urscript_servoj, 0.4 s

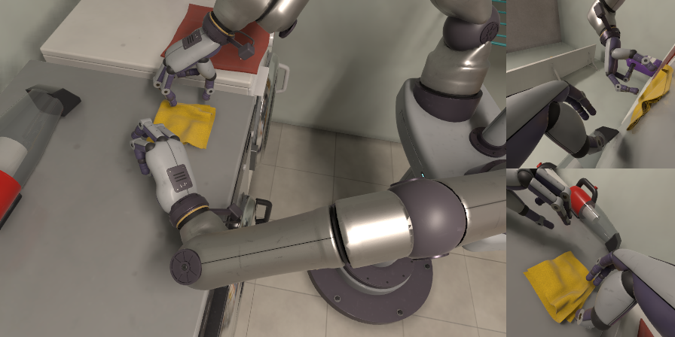R joints -13 44 96 -82 19 73, 673 -98 42, 5 1 -100, 99 15 5, 56, tips 17 15 137, 26 87 138, 6 88 138, -11 30 88. L joints 8 68 47 92 65 -144, 747 63 66, 64 -63 -44, -2 56 -83, 40, tips 17 -23 137, 25 -80 138, 6 -80 138, -11 -31 88. Camera 607 453 574, -9 -55 -83, -100 8 5
servoj([-0.2317, 0.7703, 1.6750, -1.4352, 0.3232, 1.2749]) # right
rq_move(121) # right
set_thumb([0.017, 0.015, 0.137]) # right
set_index([0.026, 0.087, 0.138]) # right
set_middle([0.006, 0.088, 0.138]) # right
set_ring([-0.011, 0.030, 0.088]) # right
servoj([0.1380, 1.1862, 0.8135, 1.6009, 1.1289, -2.5152]) # left
rq_move(158) # left
set_thumb([0.017, -0.023, 0.137]) # left
set_index([0.025, -0.080, 0.138]) # left
set_middle([0.006, -0.080, 0.138]) # left
set_ring([-0.011, -0.031, 0.088]) # left

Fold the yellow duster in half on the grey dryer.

servoj([-0.2225, 0.7763, 1.6795, -1.4604, 0.3017, 1.2791]) # right
rq_move(120) # right
set_index([0.025, 0.087, 0.138]) # right
set_middle([0.005, 0.087, 0.138]) # right
servoj([0.1378, 1.1867, 0.8125, 1.6006, 1.1286, -2.5144]) # left
rq_move(157) # left
set_thumb([0.017, -0.022, 0.136]) # left
set_middle([0.005, -0.080, 0.137]) # left
